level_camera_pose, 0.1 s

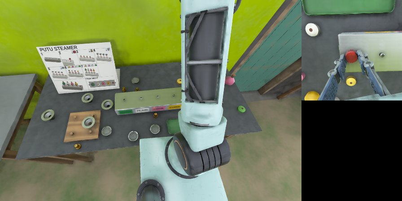R 226 618 414, 0 100 0, -94 0 -34, 32. Base. Head -4 60. Camera 1531, 0 87 50, 100 0 0
R556655354500600500406500466032 B500500500 E500500

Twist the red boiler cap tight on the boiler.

R556654354500600500407500464047
